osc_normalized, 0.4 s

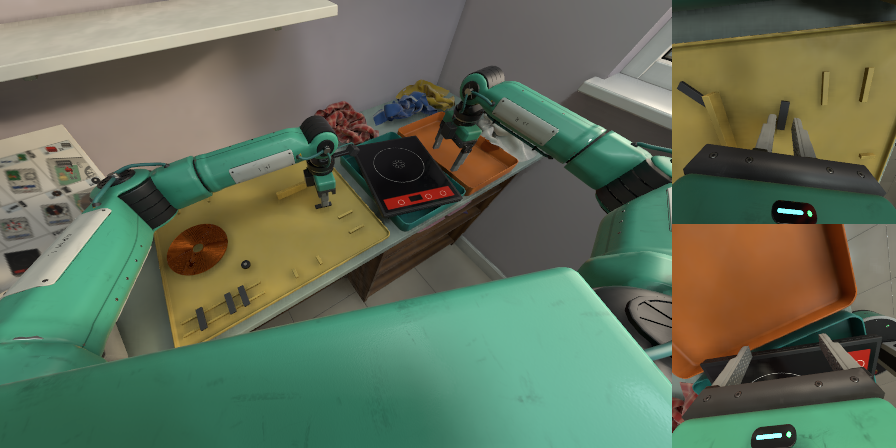R 619 -470 885, 0 0 -100, -100 -7 0, 100. L 557 -62 843, 0 -1 -100, -100 -8 0, 24. Base. Camera 125 -16 1360, 54 -11 -83, -20 -98 0

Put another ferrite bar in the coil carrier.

[0.000, 0.000, 0.000, 0.000, 0.000, 0.000, -0.82, 0.009, 0.002, -0.103, 0.002, 0.001, 0.010, 0.57, 0.000, 0.000, 0.000]
